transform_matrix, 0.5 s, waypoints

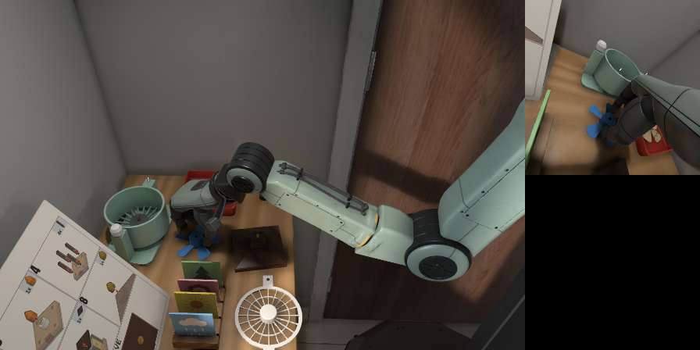R 635 -138 780, 4 -1 -100, 88 -47 4, 20, tips 19 28 149, 20 83 150, 8 52 90, -13 49 80. Base. Camera 468 411 1426, 3 -76 -65, -100 -4 0
matrix: 0.467 0.883 0.036 0.635 0.884 -0.467 -0.009 -0.138 0.009 0.036 -0.999 0.780; gripper: 0.020; thumb: 0.019 0.028 0.149; index: 0.020 0.083 0.150; middle: 0.008 0.052 0.090; ring: -0.013 0.049 0.080
base: 0.000 0.000 0.000

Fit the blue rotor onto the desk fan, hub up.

matrix: 0.457 0.889 0.038 0.635 0.890 -0.456 -0.016 -0.138 0.003 0.042 -0.999 0.779; gripper: 0.012; thumb: 0.019 0.033 0.149; index: 0.021 0.076 0.150; ring: -0.013 0.049 0.079
base: 0.001 0.000 0.001
